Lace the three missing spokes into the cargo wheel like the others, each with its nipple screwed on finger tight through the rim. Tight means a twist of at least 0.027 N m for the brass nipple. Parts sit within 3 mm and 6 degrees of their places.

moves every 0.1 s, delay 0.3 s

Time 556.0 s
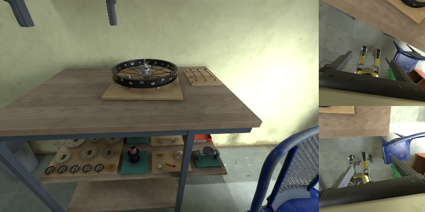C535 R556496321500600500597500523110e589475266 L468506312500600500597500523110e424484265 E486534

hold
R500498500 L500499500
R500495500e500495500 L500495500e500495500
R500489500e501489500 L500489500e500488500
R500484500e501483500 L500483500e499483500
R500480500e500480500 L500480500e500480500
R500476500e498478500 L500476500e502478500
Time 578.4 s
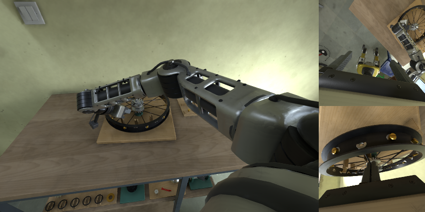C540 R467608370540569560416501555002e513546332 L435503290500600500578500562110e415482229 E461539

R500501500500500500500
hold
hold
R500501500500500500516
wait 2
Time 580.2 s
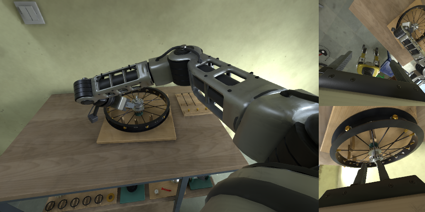C540 R472595367537570561414501550030e519538335 L435503290500600500578500562110e416482230 E461539

R553505520497489500500e564493497
R550504526496489501500e562495491
R547502532497488501500
R546502535497487500500
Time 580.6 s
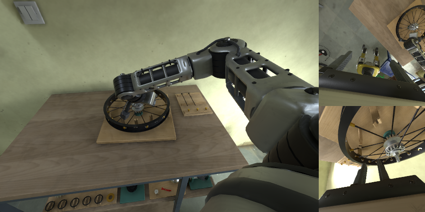C540 R492596372528573563408502539030e545535339 L435503290500600500578500562110e415482229 E461539

R545503536497486500500
R544505535498487501500
R543508530499488501500
R542511525499489501500
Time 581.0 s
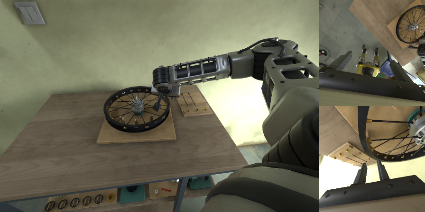C540 R516598387514577563402503519030e571534333 L435504290500600500578500562110e415482229 E461539

R542513522499489501500
R541513519499490501500
R538512517500491500500
R530509513500493500500
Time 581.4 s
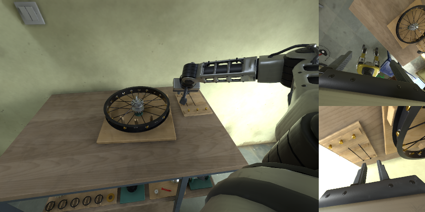C540 R532601398503578562400502503030e586535324 L435504290500600500578500562110e415482229 E461539

R520506509500495500500
R511503505500497500500
R505502502
hold
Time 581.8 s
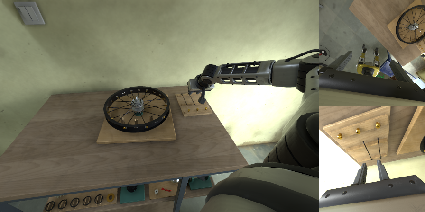C540 R549606406494579562401501489030e593536319 L435504290500600500578500562110e415482229 E461539

hold
hold
R498506505
R497512511
R496520517
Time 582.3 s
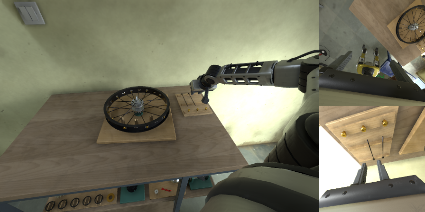C540 R551607407493579561401501487030e593536318 L435504290500600500578500562110e415482229 E461539

R496526520e475504519
R496526518
R497522513
R499517506
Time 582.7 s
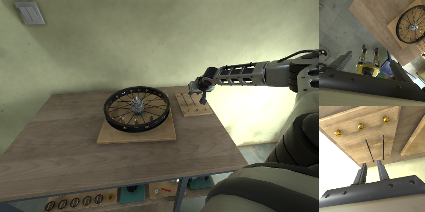C540 R550612411493579561401501487030e589538322 L435504290500600500578500562110e415482229 E461539

R500510502
R501504500
hold
R500500500
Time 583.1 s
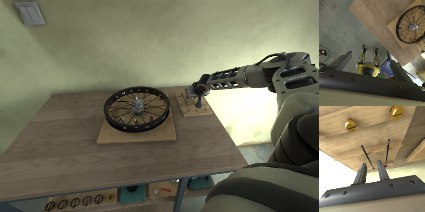C540 R549622417493579561401501487030e580541328 L435504290500600500578500562110e415482229 E461539

R500500500500500500470
hold
hold
hold
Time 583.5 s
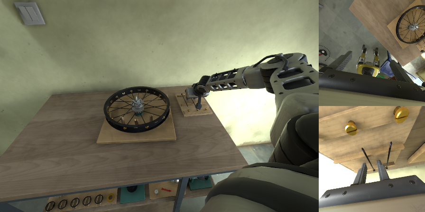C540 R549623417493579561401501487030e579541328 L435504290500600500578500562110e415482229 E461539

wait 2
R500497500
R500493500
R496486498
R491481494
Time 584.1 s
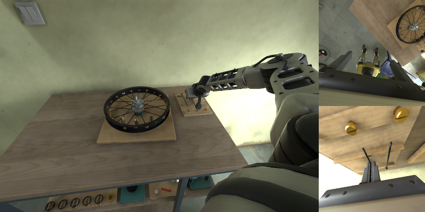C540 R549623417493579561401501487002e579541328 L435504290500600500578500562110e415482229 E461539

R483475487501501500500
R475472481
R467469476502501501500
R462469473502501501500
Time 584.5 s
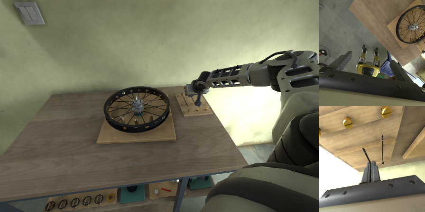C540 R548618415493578562401501487002e582539327 L435504290500600500578500562110e415482229 E461539

R458472471502501500500
R456478469502502500500
R455486468503502500500e485495510 Le501500500
R455491467503501500500e480495513
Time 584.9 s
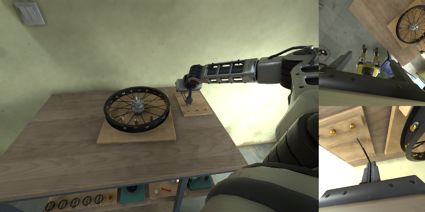C540 R532603404493576564401500489002e586536324 L435504290500600500578500562110e415482229 E461539

R454495466503501500500e474498515
R454498465502502500500e468500516
R453498466502502501500e463500517
R454497468502501501500e459500515
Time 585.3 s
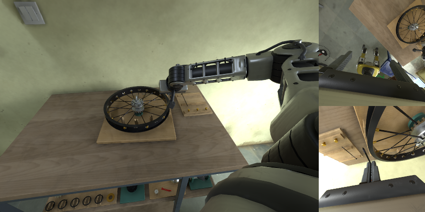C540 R515597392495574567400501491002e581534328 L435503290500600500578500562110e415482229 E461539

R456497468502501500500e456500513
R459498469502501500500
R465502475502501500500
R474507484502501500500
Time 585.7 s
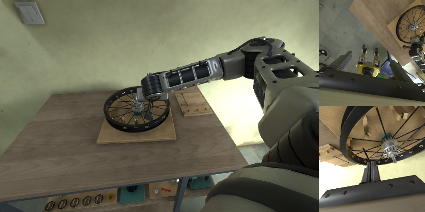C540 R492596376496571570400500494002e565534335 L435503290500600500578500562110e416482229 E461539

R484512495
R492516502
R497514505
R499509504
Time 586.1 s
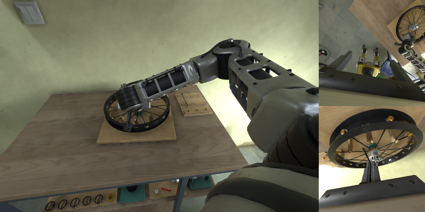C540 R478597367497569573400501495002e548536338 L435503290500600500578500562110e416482229 E461539

R500504502
hold
hold
R499504499
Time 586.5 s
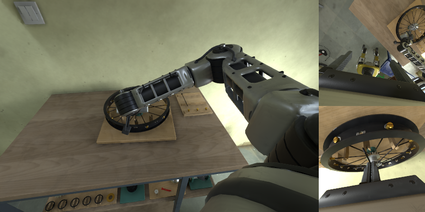C540 R477602368497569573400501495002e545539339 L435503290500600500578500562110e416482229 E461539

R498508498
R499509498
R500507499
R500505499
R500504500
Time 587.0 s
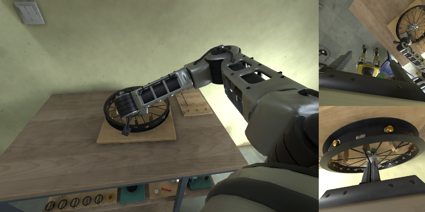C540 R476604368497569573400501495002e544540339 L435503290500600500578500562110e415482229 E461539

hold
R501501500
hold
hold
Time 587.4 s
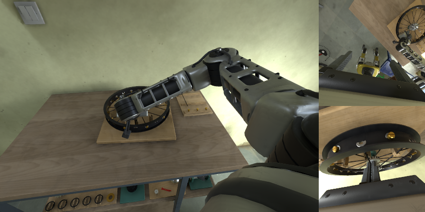C540 R476607368497569573400501495002e544541338 L435503290500600500578500562110e415482229 E461539

R499500499
hold
hold
hold
hold
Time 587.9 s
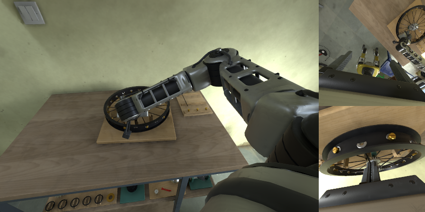C540 R477607368497569573400501495002e544541338 L435503290500600500578500562110e416482229 E461539

R500502500
R500503500
R500503500
R500503500
R499503500
hold
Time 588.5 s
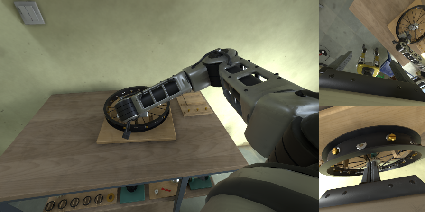C540 R476607368497569573400501495002e544541338 L435503290500600500578500562110e415482229 E461539

hold
hold
R500501500500500500517
hold
